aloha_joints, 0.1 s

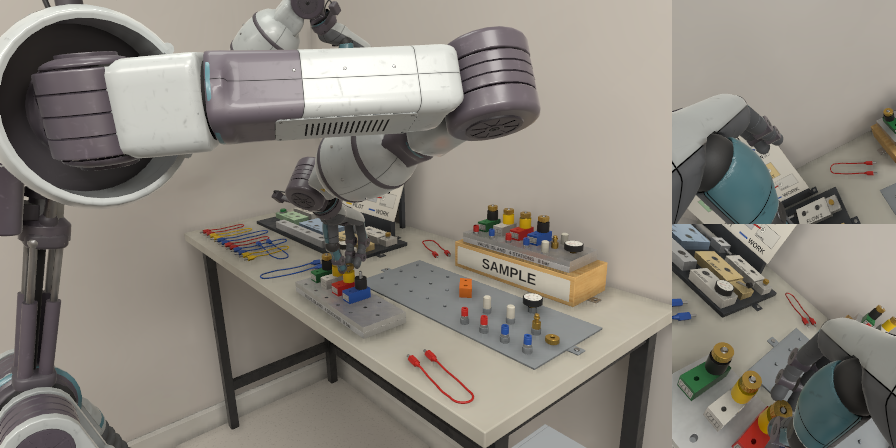R joints 106 35 -119 128 -150 69 -79, 553 -9 949, 5 2 -100, 98 21 6, 17, tips 22 39 153, 33 76 154, 9 76 154. L joints 91 35 -45 102 52 -105 45, 752 159 1326, 0 0 -100, -100 0 0, 119, tips 22 14 152, 30 -130 154, 6 -130 154. Torso joints 535. Camera -126 -869 1372, 58 76 -29, 78 -62 -7
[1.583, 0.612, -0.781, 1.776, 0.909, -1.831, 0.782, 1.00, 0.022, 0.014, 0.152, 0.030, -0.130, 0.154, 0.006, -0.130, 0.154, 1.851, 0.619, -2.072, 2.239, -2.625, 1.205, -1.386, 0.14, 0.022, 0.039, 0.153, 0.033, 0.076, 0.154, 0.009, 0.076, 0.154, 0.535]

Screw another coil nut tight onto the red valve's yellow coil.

[1.585, 0.611, -0.780, 1.775, 0.909, -1.832, 0.781, 1.00, 0.022, 0.014, 0.152, 0.030, -0.130, 0.154, 0.006, -0.130, 0.154, 1.781, 0.490, -1.984, 2.196, -2.496, 1.607, -1.025, 0.01, 0.023, 0.047, 0.150, 0.033, 0.073, 0.154, 0.009, 0.070, 0.152, 0.534]
